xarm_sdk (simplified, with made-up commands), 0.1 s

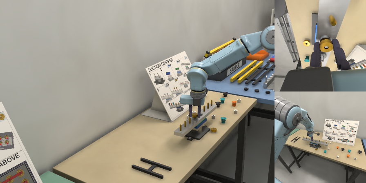R 608 10 106, 0 0 -100, 95 33 0, 25. Base. Camera 28 1241 715, 56 -76 -34, -81 -58 -5
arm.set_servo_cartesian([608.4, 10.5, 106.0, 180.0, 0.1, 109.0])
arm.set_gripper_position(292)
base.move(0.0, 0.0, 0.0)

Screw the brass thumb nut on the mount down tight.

arm.set_servo_cartesian([607.9, 16.5, 105.0, 180.0, 0.1, 82.5])
arm.set_gripper_position(0)
